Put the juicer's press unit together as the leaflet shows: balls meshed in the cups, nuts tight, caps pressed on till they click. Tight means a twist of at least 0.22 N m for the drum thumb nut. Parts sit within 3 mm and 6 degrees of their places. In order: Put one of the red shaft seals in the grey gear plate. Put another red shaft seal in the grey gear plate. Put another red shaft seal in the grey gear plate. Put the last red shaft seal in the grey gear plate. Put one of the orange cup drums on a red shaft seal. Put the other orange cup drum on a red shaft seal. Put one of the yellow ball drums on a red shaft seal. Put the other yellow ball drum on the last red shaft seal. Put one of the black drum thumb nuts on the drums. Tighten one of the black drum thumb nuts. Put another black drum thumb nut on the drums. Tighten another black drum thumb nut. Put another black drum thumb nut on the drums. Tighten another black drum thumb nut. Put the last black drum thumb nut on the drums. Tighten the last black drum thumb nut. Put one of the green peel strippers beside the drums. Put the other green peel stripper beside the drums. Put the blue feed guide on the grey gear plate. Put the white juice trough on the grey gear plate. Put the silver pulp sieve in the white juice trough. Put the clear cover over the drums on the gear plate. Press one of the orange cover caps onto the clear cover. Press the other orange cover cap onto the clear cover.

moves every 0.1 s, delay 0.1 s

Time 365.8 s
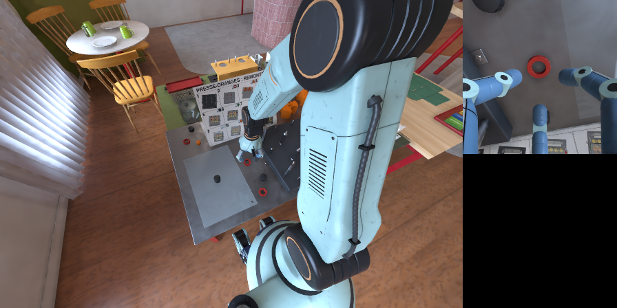C558 R521655344500600500408500539041t500472645i525514645m475514645e534519299

hold
R500502500
R500504500t500498500i502501500m498501500
R500505500
R499505501
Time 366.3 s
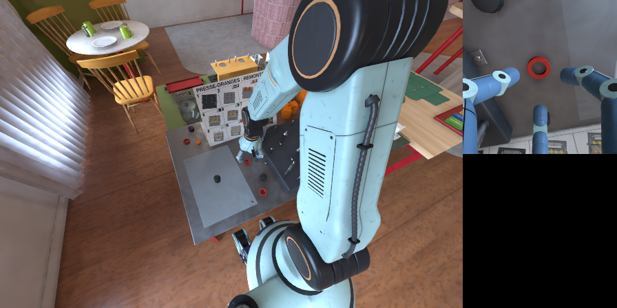C558 R521656344500600500408500539052t500466647i530517646m471517646e533519299

R499506501
R500506500t500499500m499500500
R500505500
R500505500
R501505501
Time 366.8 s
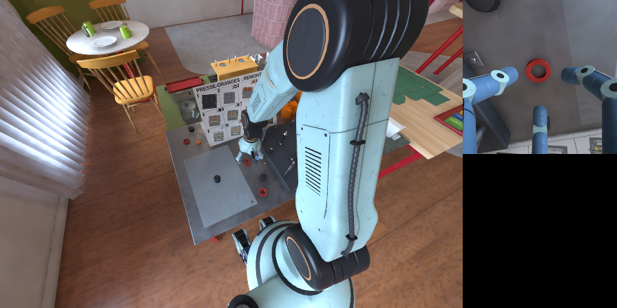C558 R521659345500600500408500539054t500464647i530517646m470518646e533521302

R501506501i501500500
R500506500t500499500i501501500m499501500
R500506500
R500505500i501501500
R500505501
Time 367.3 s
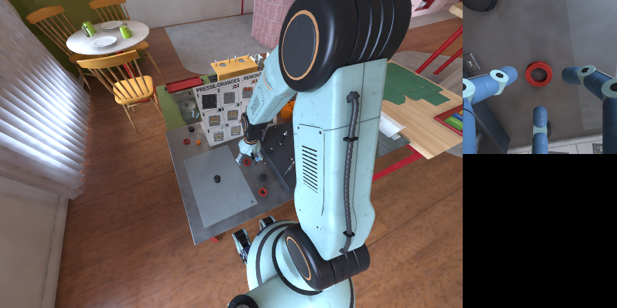C558 R521662345500600500408500539056t500463647i531518646m469518646e532523304

R500506500
R501506500t500499500i501500500m499500500
R500505500
R500505500
R500506500
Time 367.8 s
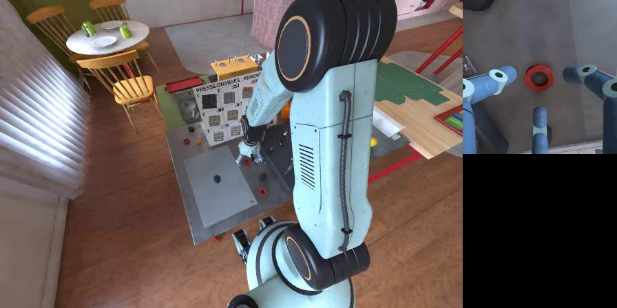C558 R521665345500600500408500539058t500462647i532518646m468518646e531525306

R500506500
R500505500
R500504500
R500503500
R500502500
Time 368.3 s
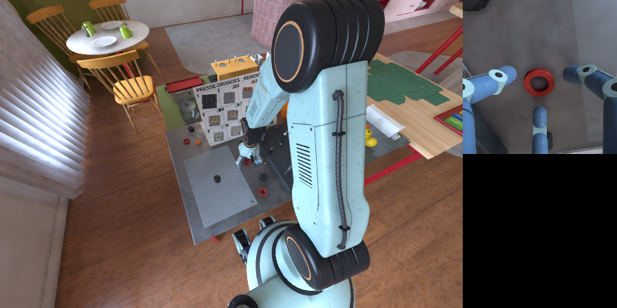C558 R521668345500600500408500539058t500462647i532518646m468518646e531526308

R500502500
R500502500
R500502500
hold
R500501500
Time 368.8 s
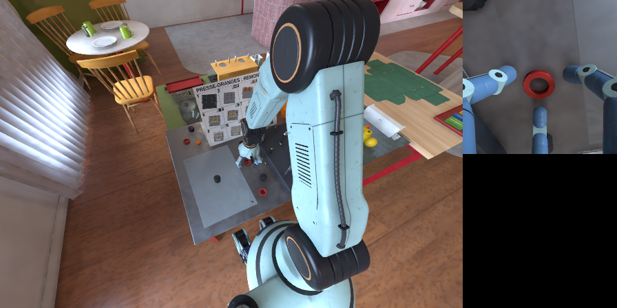C558 R521669345500600500408500539058t500462647i532518646m468518646e531527309

R501502500
R501502500
R500502500
hold
R500501500
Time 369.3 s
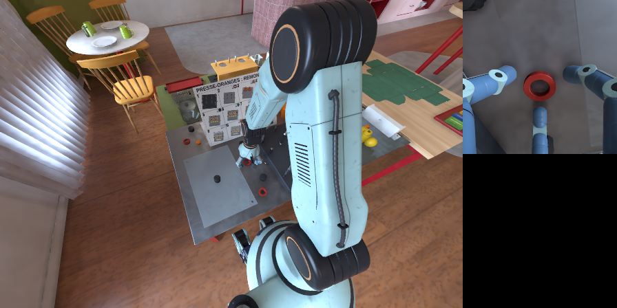C558 R521670345500600500408500539058t500462647i532518646m468518646e530528310

R500500500
Ri500501500
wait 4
Rt500505500i496498500m504498500
hold
Rt500505500i496498500m504498500
Rt500505500i496497500m504498500
Rt500505500m504498500
Rt500505500i497498500m504498500
